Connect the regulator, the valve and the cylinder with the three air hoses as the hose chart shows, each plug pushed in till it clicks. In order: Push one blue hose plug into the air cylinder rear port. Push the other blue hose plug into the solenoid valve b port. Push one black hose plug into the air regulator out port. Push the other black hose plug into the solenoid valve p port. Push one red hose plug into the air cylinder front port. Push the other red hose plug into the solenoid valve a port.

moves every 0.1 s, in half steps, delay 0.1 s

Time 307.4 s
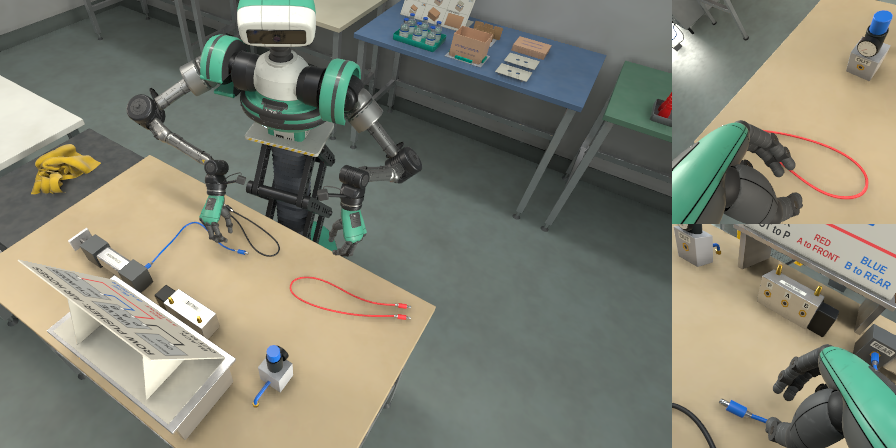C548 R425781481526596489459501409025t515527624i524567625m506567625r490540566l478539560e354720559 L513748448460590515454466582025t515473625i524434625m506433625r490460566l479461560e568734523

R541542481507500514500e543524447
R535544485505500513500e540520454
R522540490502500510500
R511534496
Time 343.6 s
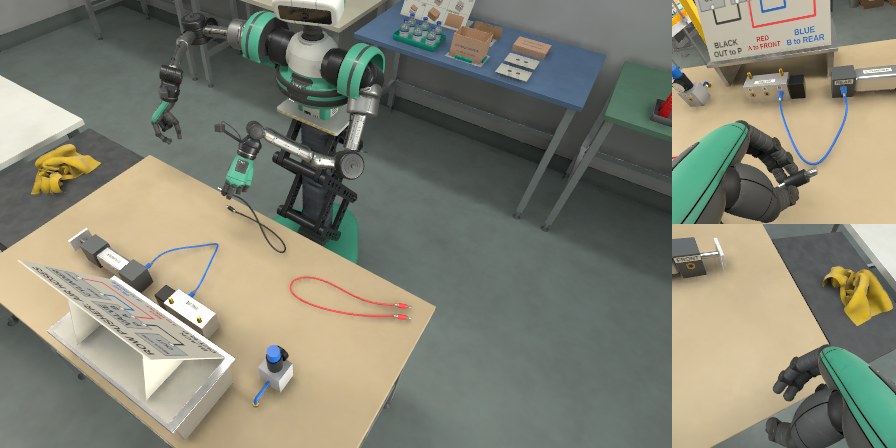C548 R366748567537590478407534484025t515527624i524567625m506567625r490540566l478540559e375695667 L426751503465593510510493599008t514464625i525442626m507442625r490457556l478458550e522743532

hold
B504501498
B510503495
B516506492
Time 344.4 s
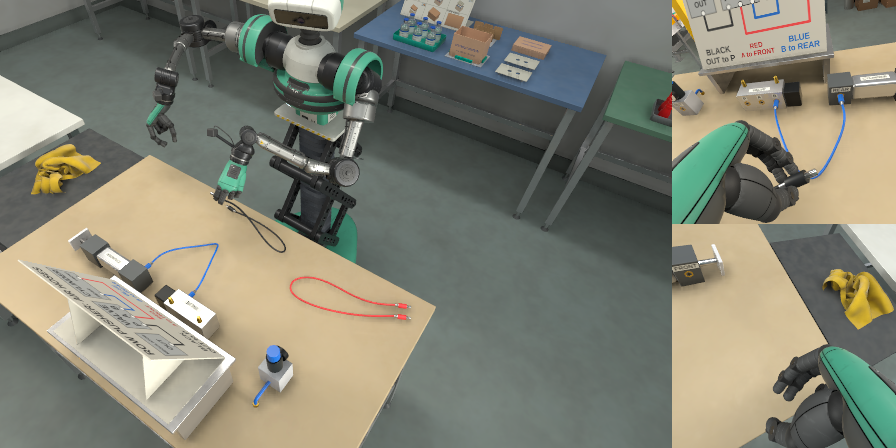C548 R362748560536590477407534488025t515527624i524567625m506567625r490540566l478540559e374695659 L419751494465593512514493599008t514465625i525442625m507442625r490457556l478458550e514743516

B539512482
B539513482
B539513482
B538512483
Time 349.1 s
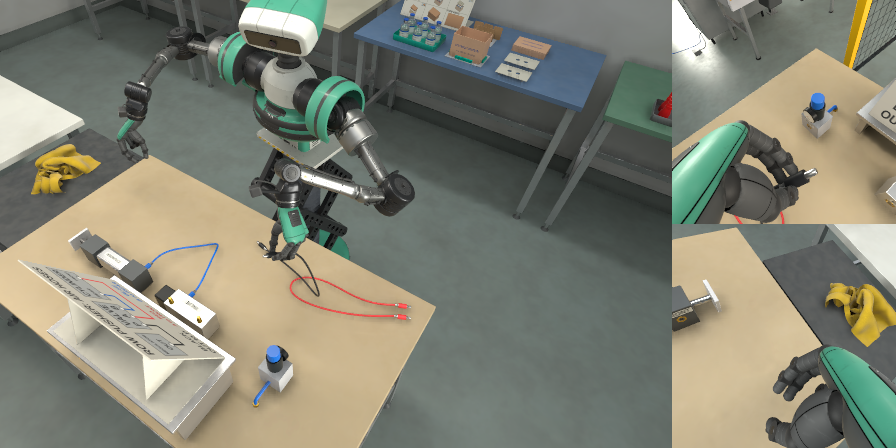C548 R345748539533590473406534499025t515527624i524567625m506567625r490540566l478540559e369695637 L478728420458591493433475570007t514464625i524442626m506442625r490457556l478458550e557706469

L576550444506468483500t504475490i497513495m499511495e521444503
L555576455501474478500i497513495
L534596469496480474500
L517606481496484474500
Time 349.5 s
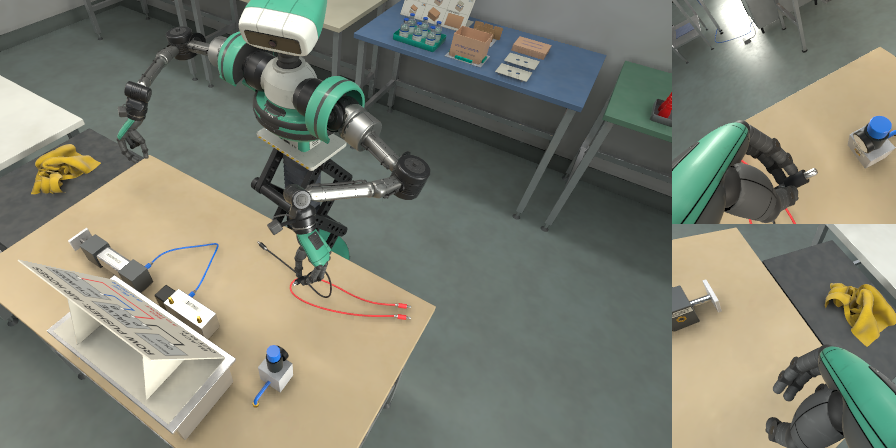C548 R345748539533590473406534499025t515527624i524567625m506567625r490540566l478540559e369695637 L493742409473596489417483553007t514464625i524442626m506443625r490457556l478458550e558704469

L508604488495488476500
L502600490496490479500
L499594493499492482500
L498588495501494483500
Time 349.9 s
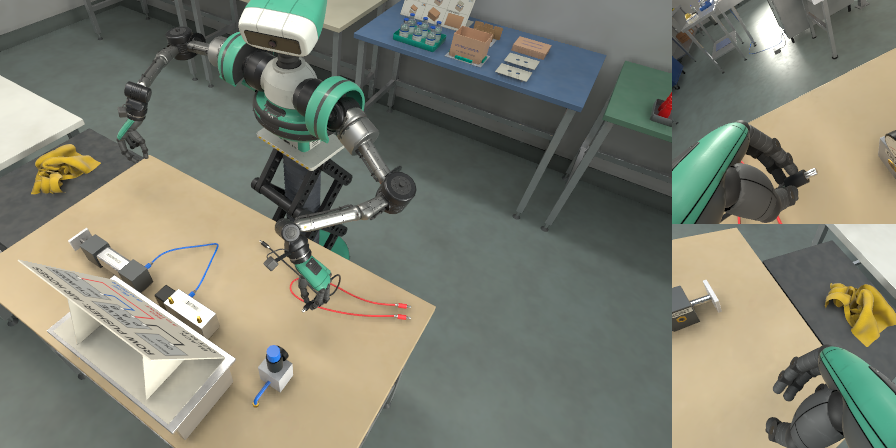C548 R345748539533590473406534499025t515527624i524567625m506567625r490540566l478540559e369695637 L497764406491599486410498544007t514464625i524442626m506443625r490457556l478458550e550718468

L498580495500494485500
L497568497501494487500
L496552498502496490500
L497526501
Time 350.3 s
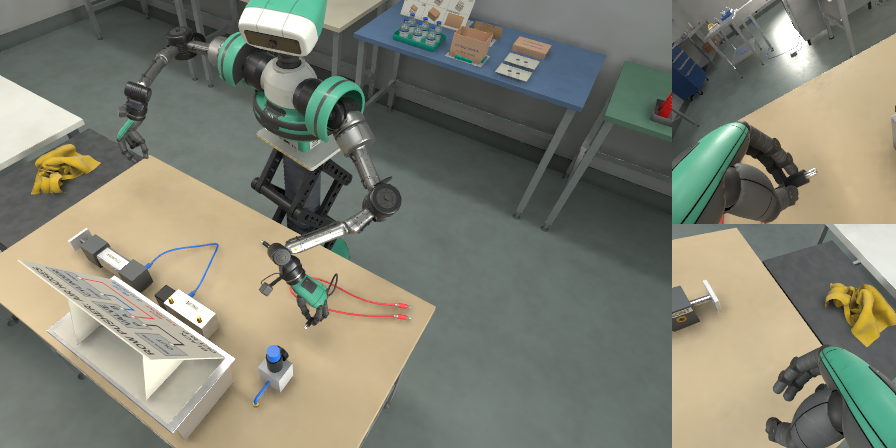C548 R345748539533590473406534499025t515527624i524567625m506567625r490540566l478540559e369695637 L497780405502599488409507540007t514464625i524442626m506443625r490457556l478458550e542726468

L497508501t503482494i498510497m500508497
hold
hold
hold
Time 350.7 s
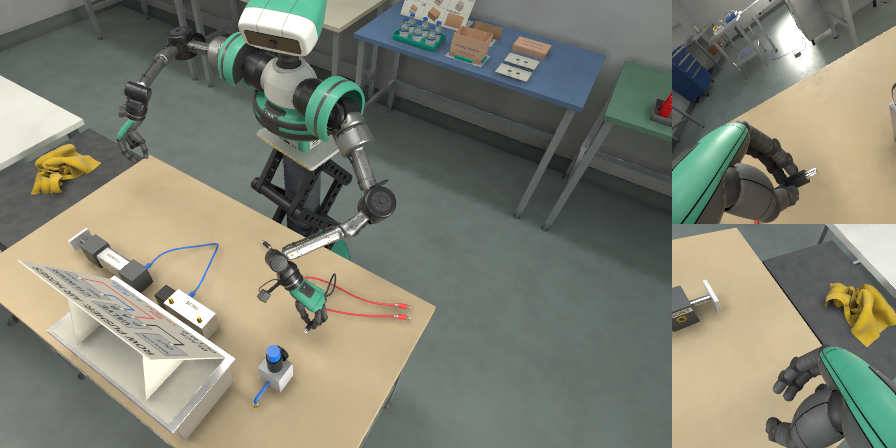C548 R345748539533590473406534499025t515527624i524567625m506567625r490540566l478540559e369695637 L497783405504599488409508540008t514465625i524442626m507443626r490457556l478458550e541726469

hold
L488506483500502500500e482500492
L473514464500504500500
L463516450502504501500t503480493i498511496m499509496
L461518450502504501500t503477491i498512495m499510495
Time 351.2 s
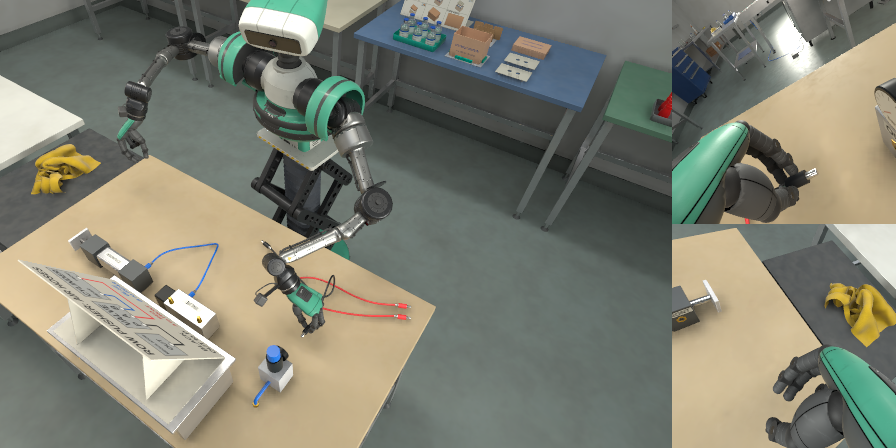C548 R345748539533590473406534499025t515527624i524567625m506567625r490540566l478540559e369695637 L493785399504599488409508541008t514465625i524442626m507443626r490457556l478458550e534728466

L464512453500504500500t503475491i497513495m499511495
L469508457t503474490m499511494
L475502463
L481500469
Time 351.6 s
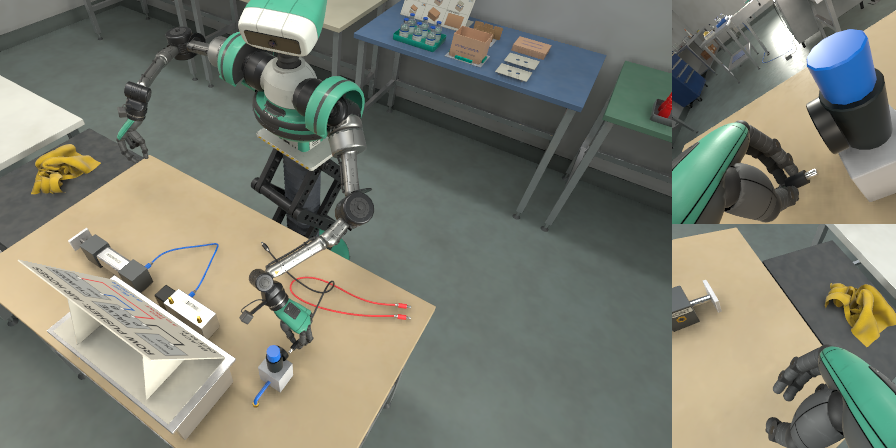C548 R345748539533590473406534499025t515527624i524567625m506567625r490540566l478540559e369695637 L486787389503599490410508543007t514464625i524442626m507443625r490457556l478458550e521728464

L485500480
L491498487t503478492i498512496m499510496
L493498490t503480493i498511496m499509496
L495500491t503481493i498510496
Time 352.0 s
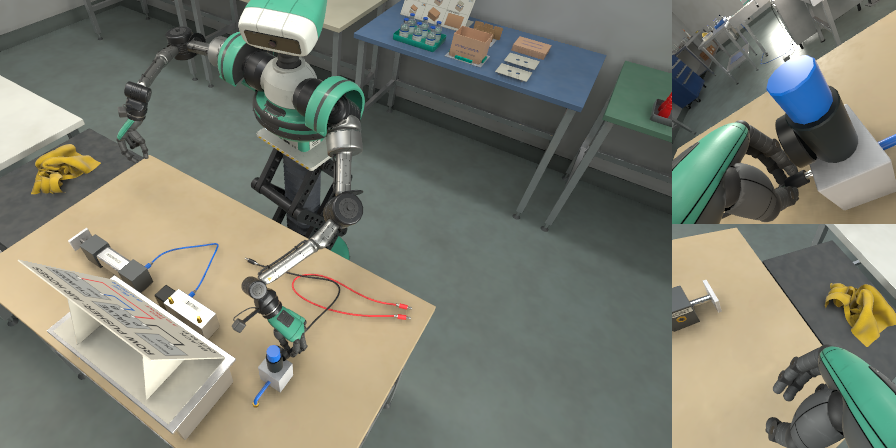C548 R345748539533590473406534499025t515527624i524567625m506567625r490540566l478540559e369695637 L483787385503599489410508543007t514465625i524442626m507443626r490457556l478458550e516728463

L496500494m499509496
L496498494
L497498497t503479493i498511496
Lt504477492i498512496m499510495
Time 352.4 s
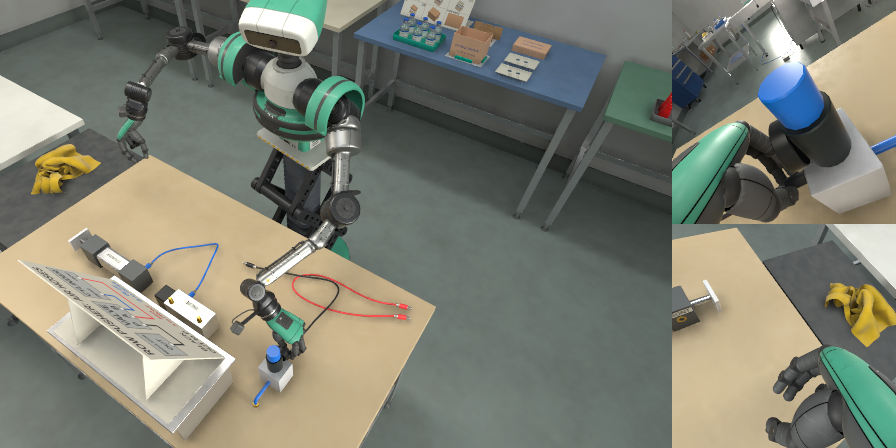C548 R345748539533590473406534499025t515527624i524567625m506567625r490540566l478540559e369695637 L483787384503599489410508543007t513465625i524442626m506443626r490457556l478458550e515727463

Lt504475490i498513495m499511494
Lt504474490m500512494
hold
L493500497i497513495
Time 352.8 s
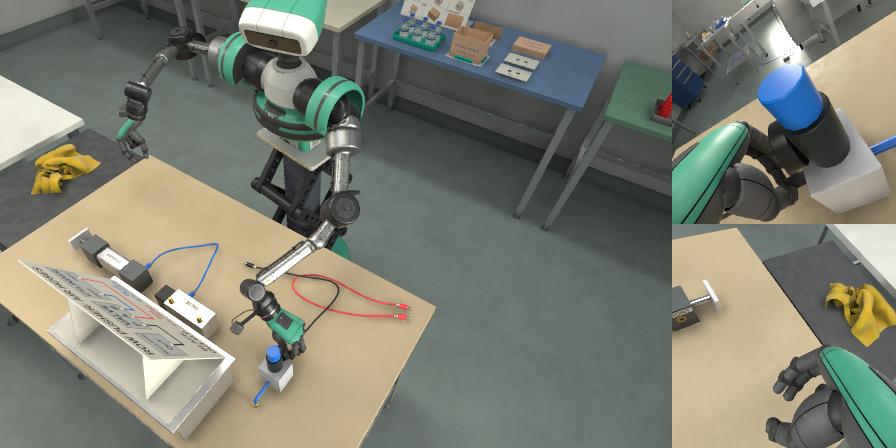C548 R345748539533590473406534499025t515527624i524567625m506567625r490540566l478540559e369695637 L483787384503599489410508543007t513464625i525442626m507443625r490457556l478458550e515727463

L487500494
L484500491
L483500490
L483500490
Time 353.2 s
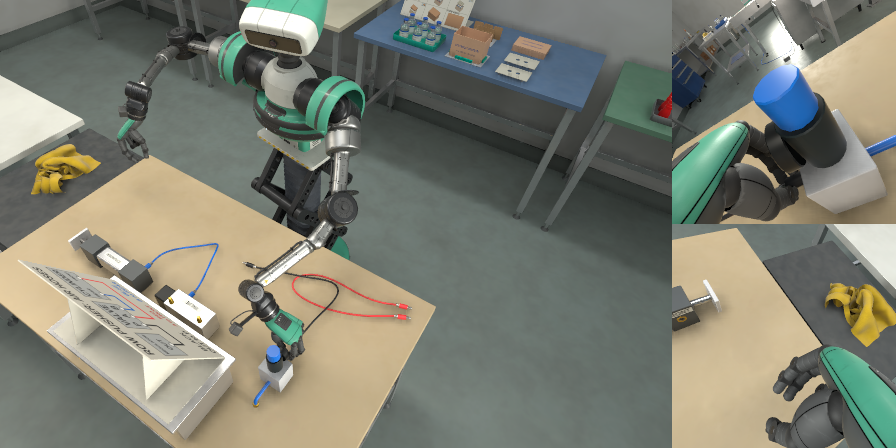C548 R345748539533590473406534499025t515527624i524567625m506567625r490540566l478540559e369695637 L482788383504599489410508543007t514464625i524442626m507443625r490457556l478458550e512727463

L482500487
L480500487
L479498488
L480498487
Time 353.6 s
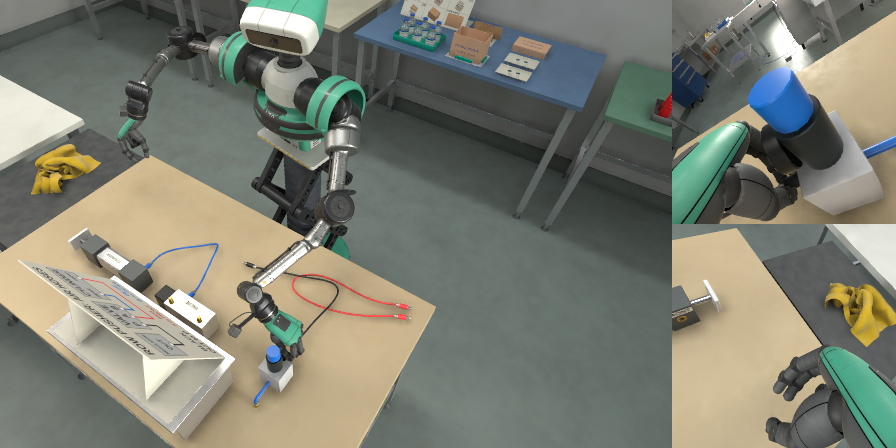C548 R345748540533590473406534499025t515527624i524567625m506567625r490540566l478540559e369695637 L481788383505599490410509542007t513463625i524442626m507442626r490457556l478458550e510726462

L480498487
L481498489
L479496493
L480496491
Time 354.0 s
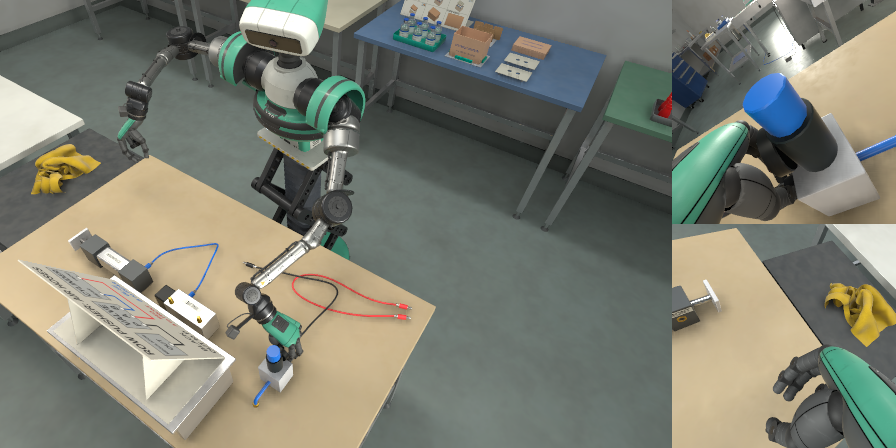C548 R345748539533590473406534499025t515527624i524567625m506567625r490540566l478540559e369695637 L481787382505599490410509542007t513463625i524441626m507442626r490457556l478458550e509726462

L481496489
L483498488
L483500488
L485500489
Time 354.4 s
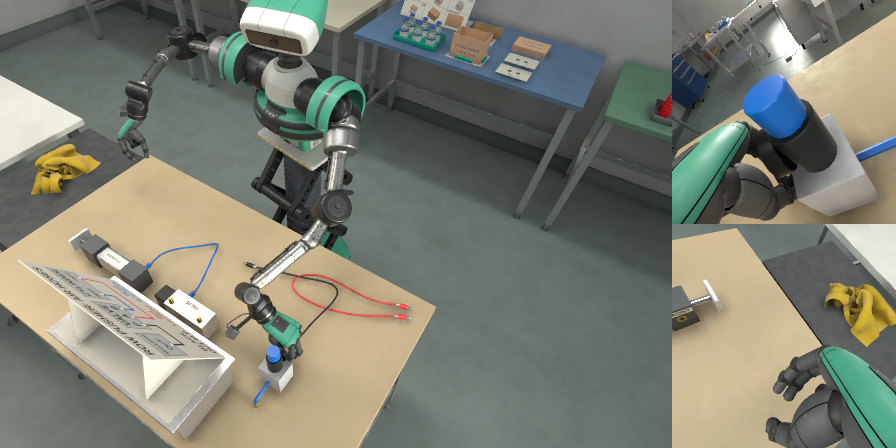C548 R345748540533590473406534499025t515527624i524567625m506567625r490540566l478540559e369695637 L481787381505599490410509542007t513463625i524441626m507442626r490457556l478458550e508726462

hold
L483500488
hold
hold
L488500492
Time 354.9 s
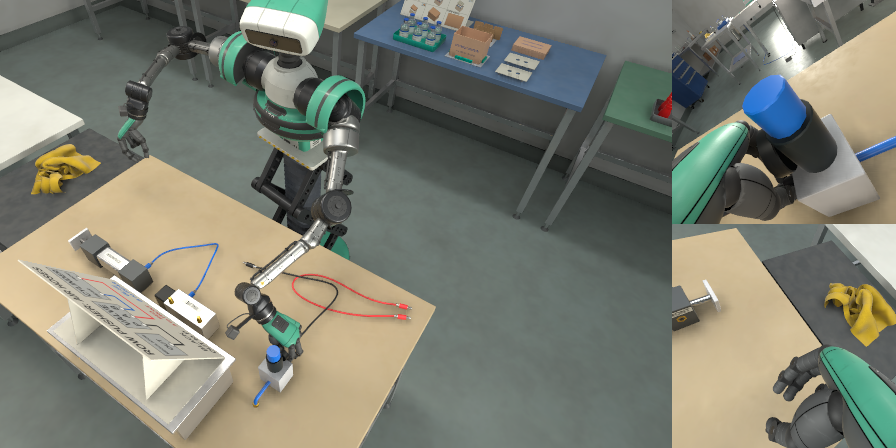C548 R345748540533590473406534499025t515527624i524567625m506567625r490540566l478540559e369695637 L481787381505599490410509542007t512463625i524441626m507442626r490457556l478458550e508726462

L494500495
L496502498
L497502501
L497502501t504483493i498509496m499508496r500501502l501501502
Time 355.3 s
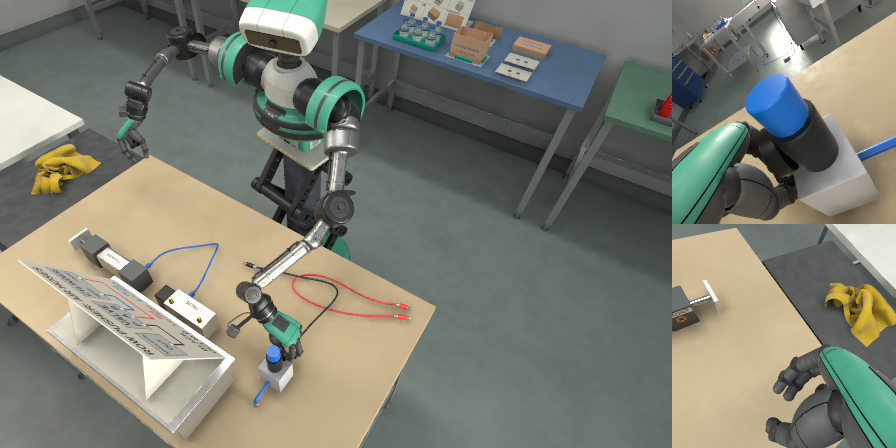C548 R345748539533590473406534499025t515527624i524567625m506567625r490540566l478540559e369695637 L481787382504599489410508543007t514463625i524441626m507442626r490457556l478458550e511727462

Lt502498498i499500499m499499499r500501503l501501503
Lt501508499i500494499m500493499r500502508l501502507
L498500499t501509500i500493499m499492500r500501505l500501504
Lt501509501i500494500m499493501
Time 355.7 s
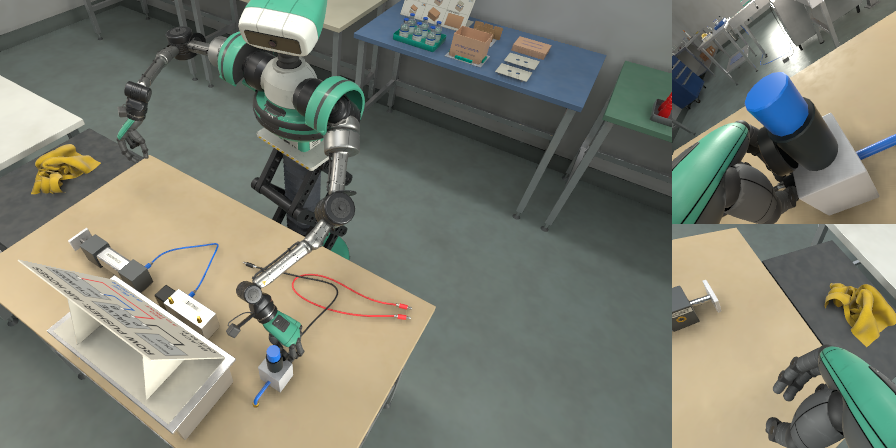C548 R345748539533590473406534499025t515527624i524567625m506567625r490540566l478540559e369695637 L480787382503599489410508543018t515469624i524436625m507436625r490459563l479460556e511727462

Lt500504500i500498500m499497500r500500502l500500502
Lt500501500m500500501
L501498503m500501500r500500502
L506484511r500500502l500500501
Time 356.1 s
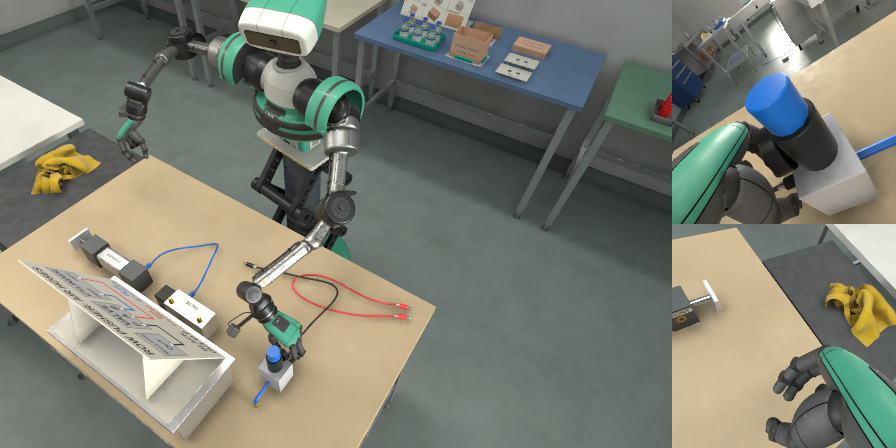C548 R345748539533590473406534499025t515527624i524567625m506567625r490540566l478540559e369695637 L481787382503599489410508543025t515473624i524434625m506433626r490459565l479460558e512727462

L514466522i500499500m500500499r500501501
L524454535m500499500r500501501l500501501e563492497
L530448546
L534450557
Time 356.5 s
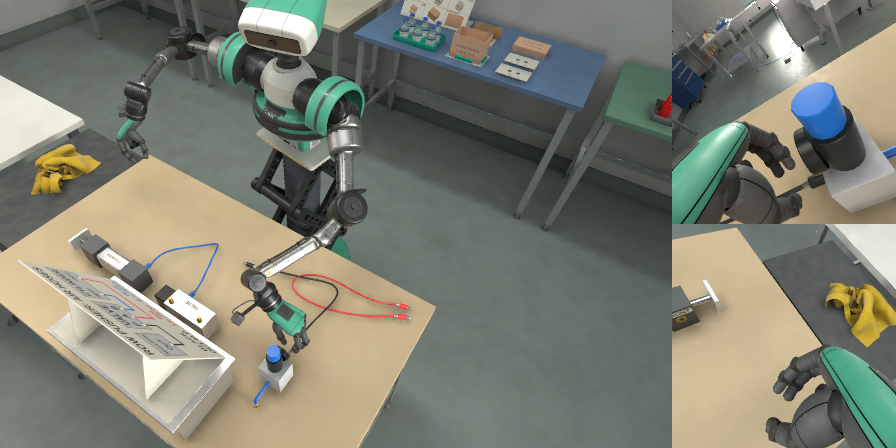C548 R345748539533590473406534499025t515527624i524567625m506567625r490540566l478540559e369695637 L485778389503599488410508543025t515473624i524433625m506433625r490460566l478461559e524726463

L536456560
L531464549
L521476531503500499500
L510488516
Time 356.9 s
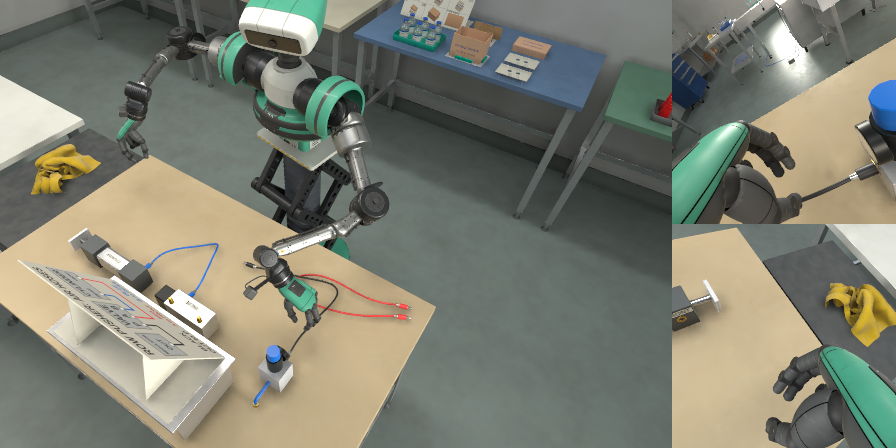C548 R345748539533590473406534499025t515527624i524567625m506567625r490540566l478540559e369695637 L491770399503599488410508544025t515473624i524433625m506433625r490460566l478461559e537724465

hold
hold
hold
L489502519501514503500
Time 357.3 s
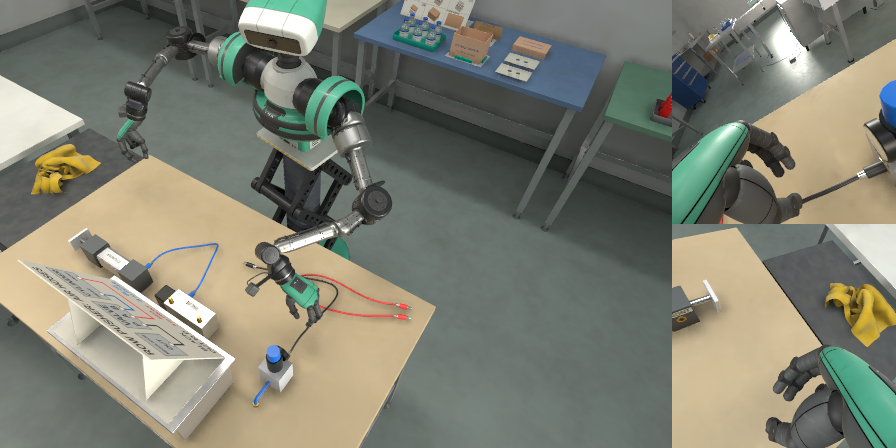C548 R345748539533590473406534499025t515527624i524567625m506567625r490540566l478540559e369695637 L491770400503599489410508543025t515473624i524433625m506433625r490460566l478461559e537723465

L477506540499530506500
L467510564500544509500
L458510580501556512500e557474515
L450512587501564512500e558464513
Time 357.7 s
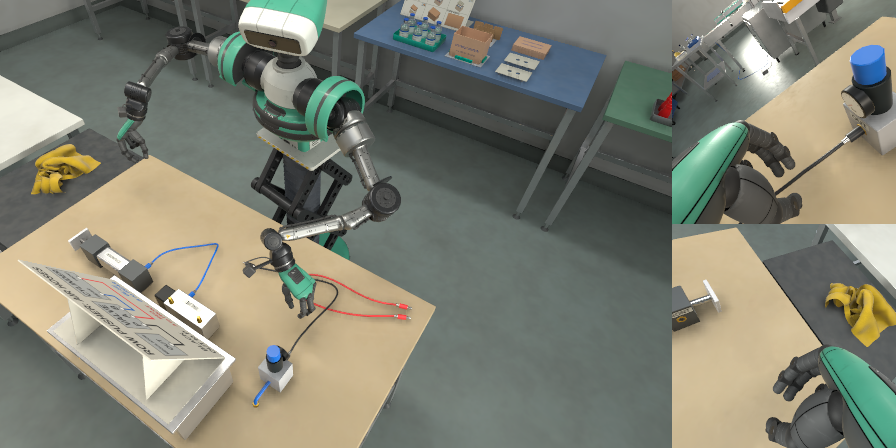C548 R345748539533590473406534499025t515527624i524567625m506567625r490540566l478540559e369695637 L484772413494599489428503569025t515473624i524433625m506433625r490460566l478461559e547721468

L448514591503566512500
L447514593505566513500
L446514590507568514500
L446514590507568514500
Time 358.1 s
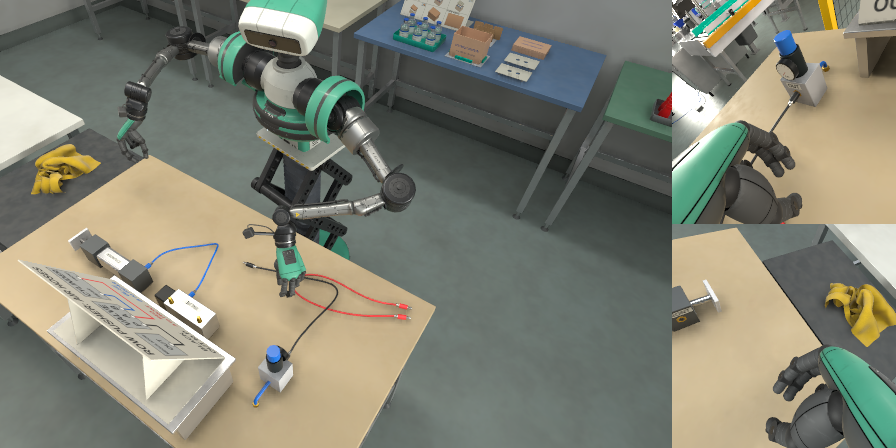C548 R345748539533590473406534499025t515527624i524567625m506567625r490540566l478540559e369695637 L471775432481598498471497596025t515473624i524433625m506433625r490460566l478461559e557713471

L446514590508566512500
L446512585508564510500
L450510578508562510500
L460510561507550510500
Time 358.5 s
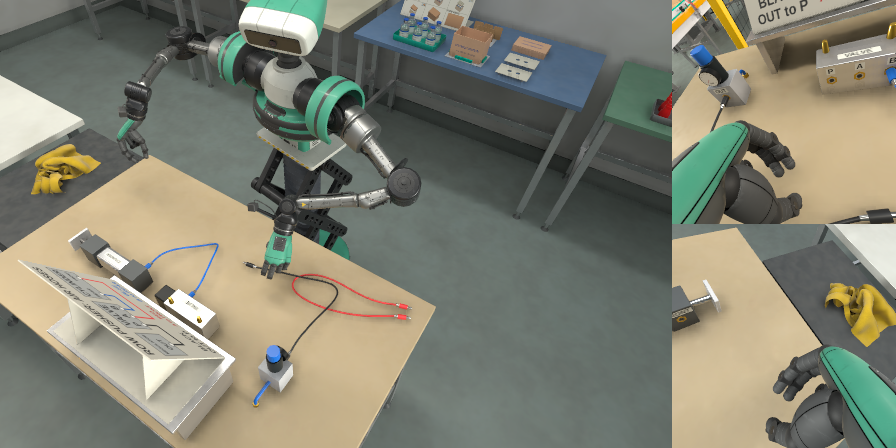C548 R345748539533590473406534499025t515527624i524567625m506567625r490540566l478540559e369695637 L459777452477596513519491598025t515473624i524433625m506433625r490460566l478461559e559711472

L471506544506534507500
L486504522505518504500
hold
L500500500
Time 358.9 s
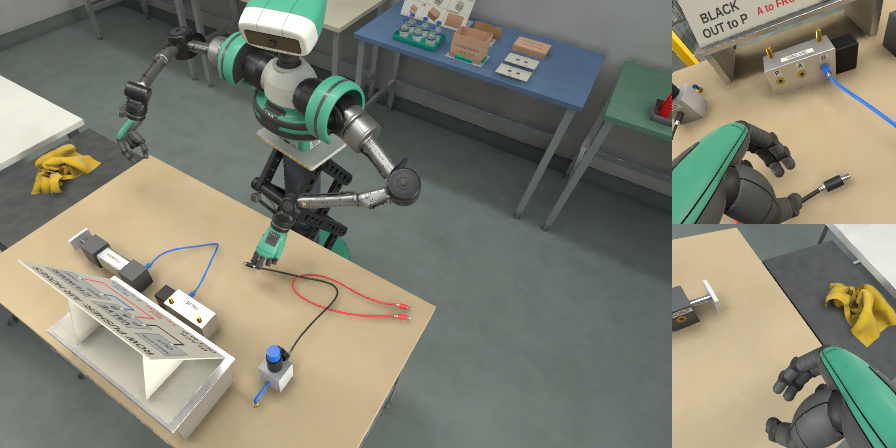C548 R345748539533590473406534499025t515527624i524567625m506567625r490540566l478540559e369695637 L455778458476595520535490593025t515473624i524433625m506433625r490460566l478461559e559711472

hold
L497502501498500499500
L489514506494500495500
L476526514487500490500
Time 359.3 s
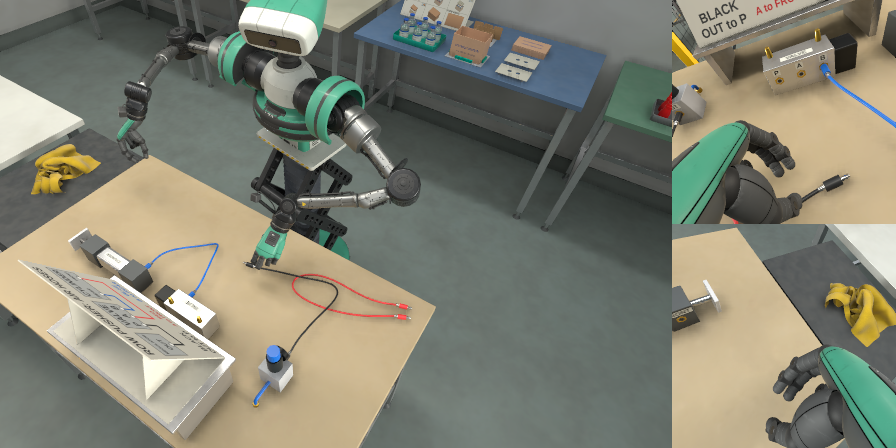C548 R345748539533590473406534499025t515527624i524567625m506567625r490540566l478540559e369695637 L454780458478596518535491593025t515473624i524433625m506433625r490460566l478461559e558714472

L465536519482500486500
L459542523481502485500e440582512
L466544522482502487500e446566513
L476540515486500492500e459548512
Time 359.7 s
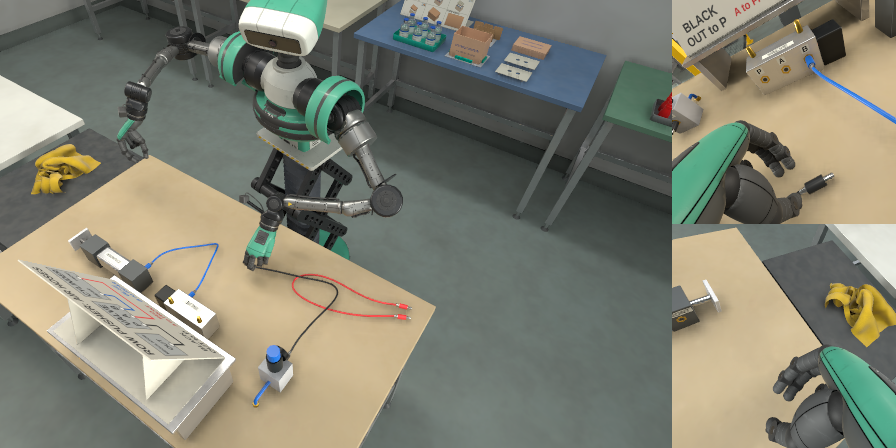C548 R345748539533590473406534499025t515527624i524567625m506567625r490540566l478540559e369695637 L447789462488599505535499594025t515473624i524433625m506433625r490460566l478461559e547731475

L488534508494500495500
L497528503
L502522501
L502516501t500497500i500502500m500503500
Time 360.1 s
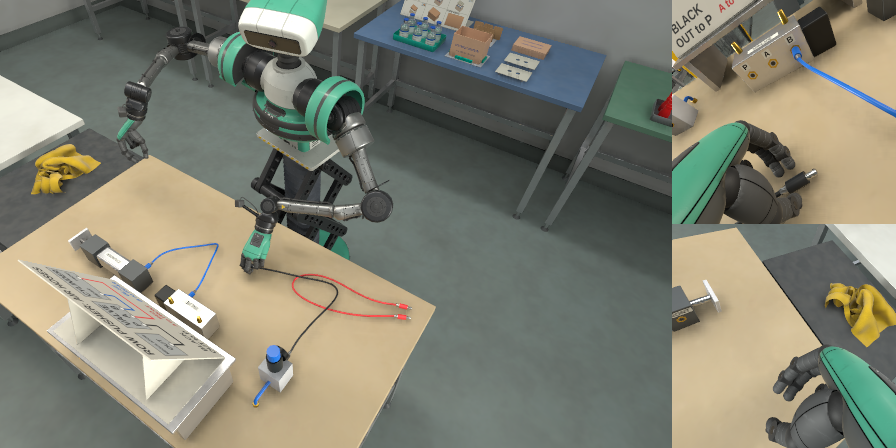C548 R345748539533590473406534499025t515527624i524567625m506567625r490540566l478540559e369695637 L445795463491600503535501594025t515473624i524433625m506433625r490460566l478461559e543735477

L500508500t500495500i500504500m500505500
Lt500495500i500504500
Lt500496500i500504500m500504500
Lt500496500i500504500m500504500
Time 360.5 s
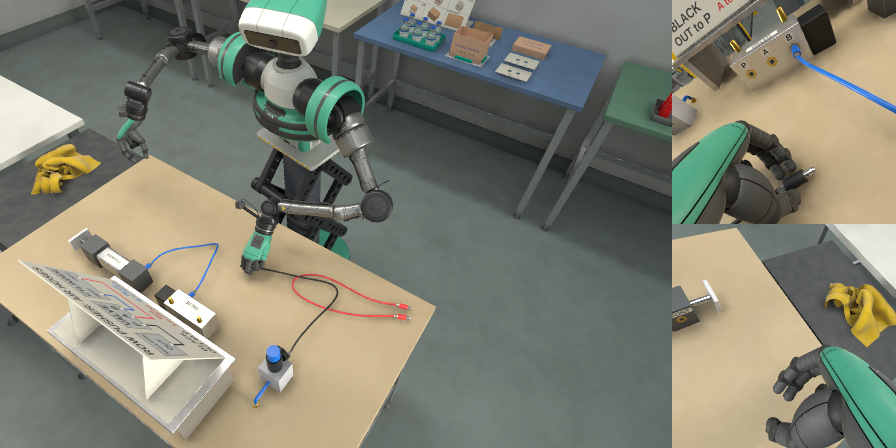C548 R345748539533590473406534499025t515527624i524567625m506567625r490540566l478540559e369695637 L445796463491600502535502594015t515468624i524437625m506438625r490460566l478461559e543735477

Lt500496500i500504500m500504501
Lt500498500i500505500m500504501
Lt501496499i499502500m500501500
Lt501487496i498505498m500504498r500500498l501500498
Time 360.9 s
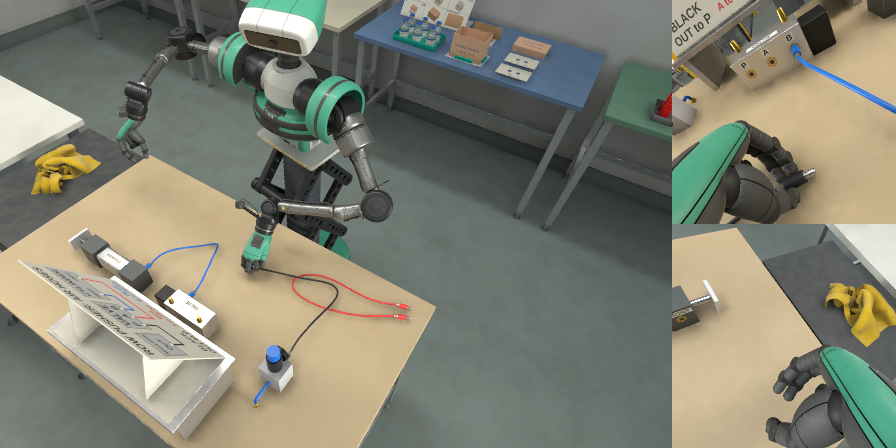C548 R345748539533590473406534499025t515527624i524567625m506567625r490540566l478540559e369695637 L445796463491600502535502594012t515467625i524441626m506441625r490460566l478461559e543735477

Lt502478492i498508496m500507496r500500497
L502502501t503477491i498510496m500509496r500500497l501499497
L502490501i498511496m499510496r500500497
L500474500r500500497l501500498
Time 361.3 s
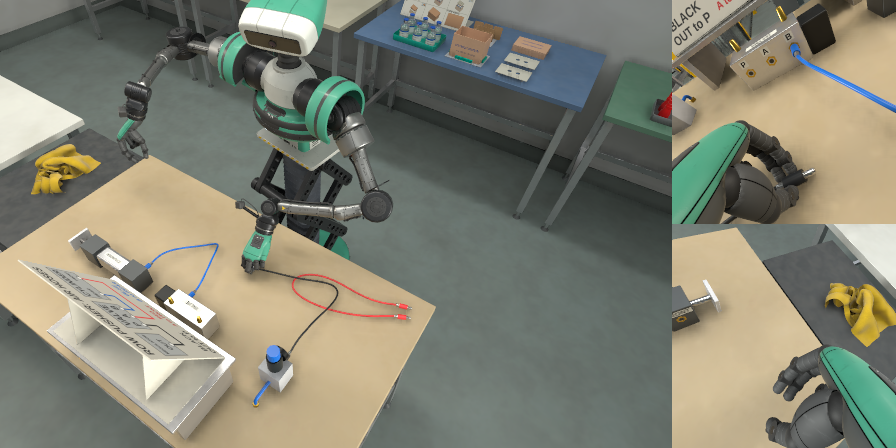C548 R345748539533590473406534499025t515527624i524567625m506567625r490540566l478540559e369695637 L445795463491600502535501594009t515464624i523440625m506441625r490460563l479460556e544735477

L499454497500496500500t502486495i499508497m500507497r500500497l500500498
L499442493503488499500r500500497l500500498
L497450481510468498500r500500497l500500498
L495464472514450498500t502483494i498509498m499507497l500499498
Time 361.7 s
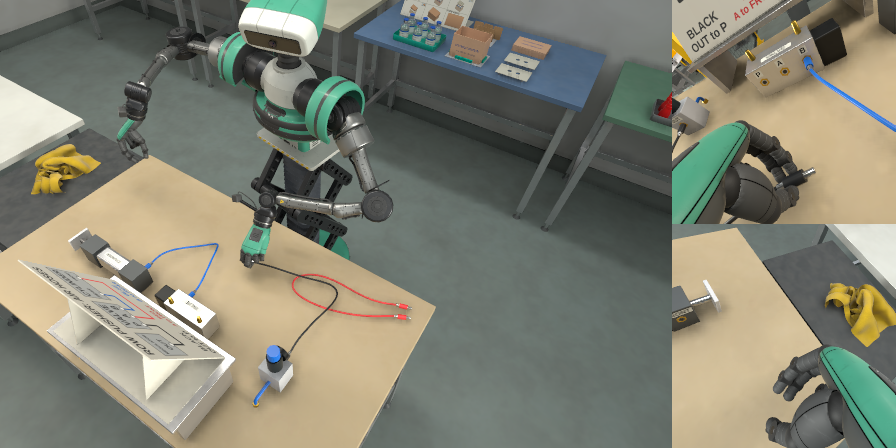C548 R345748539533590473406534499025t515527624i524567625m506567625r490540566l478540559e369695637 L445785461491599504524498597009t515465624i524441625m507441625r490460559l479460554e542735475

L495474467514442498500t502480493i498509497m499509496r500499498l500499498e447524500
L496480465515440496500t502478491i498511496
L496484465516438498500t503479492l500499499
L495490467515438500500m499510495r499499499l500499499
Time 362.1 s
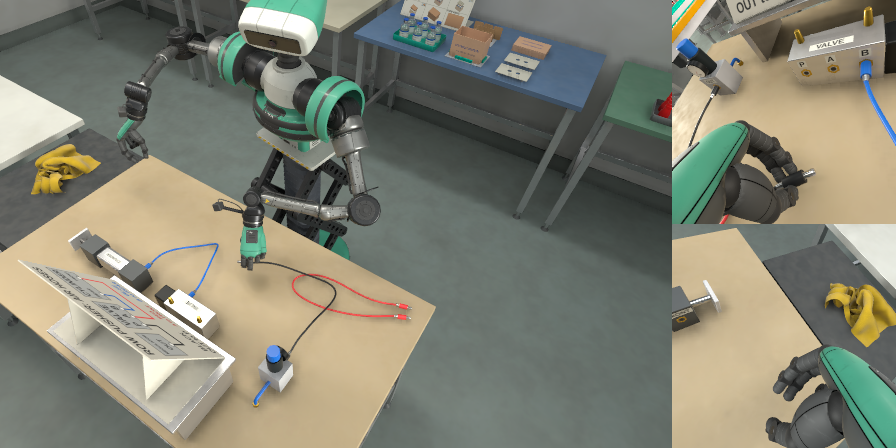C548 R345748539533590473406534499025t515527624i524567625m506567625r490540566l478540559e369695637 L444780454488599512479486597008t514464624i524441625m506441625r491459557l479459552e530740476

L495496467514440502500
L496500465514440504500t503482493i498509497m500508496r500499499
L498504466514440504500t503481493m500509496r500498499
L499508469513440506500t504480492i498510496e462510507
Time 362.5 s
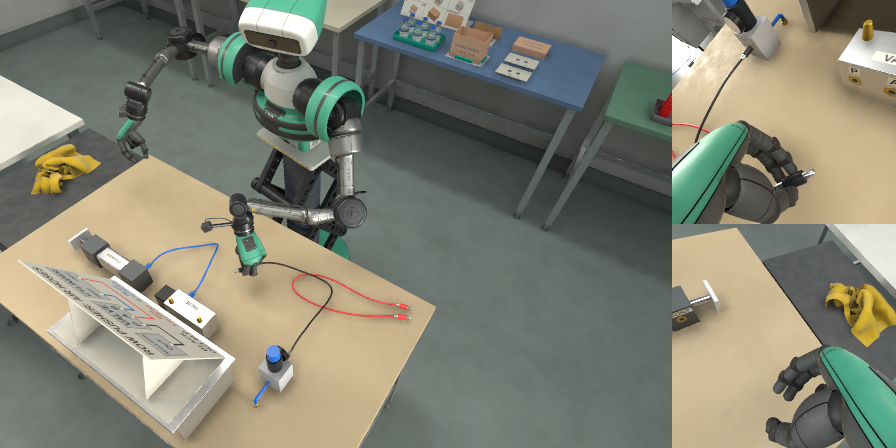C548 R345748539533590473406534499025t515527624i524567625m506567625r490540566l478540559e369695637 L443780446478596515439474575009t514464624i524441625m506441625r490458556l478458551e520745478

L499512469512442508500t504479492m500510496e470500498
L499512469510446507500t503482494i498509497m500508497e478492490
L499510478508456506500t503481493m500509496e484492491
L500506485506470505500t503484494i499508497m499508496e490496493
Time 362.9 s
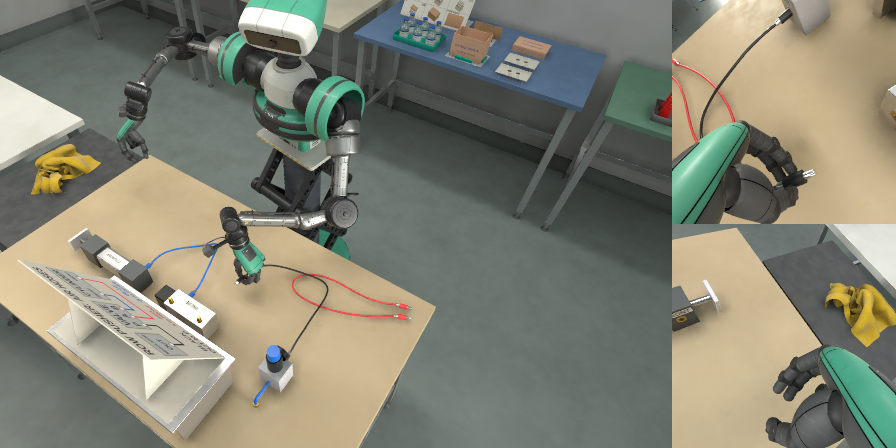C548 R345748539533590473406534499025t515527624i524567625m506567625r490540566l478540559e369695637 L443783440467594512417465543009t514464624i523441625m507441625r490457556l478458551e515744477

L500502491504484502500t503486495i499508497e495498498
L499500497
Lm500507497
hold
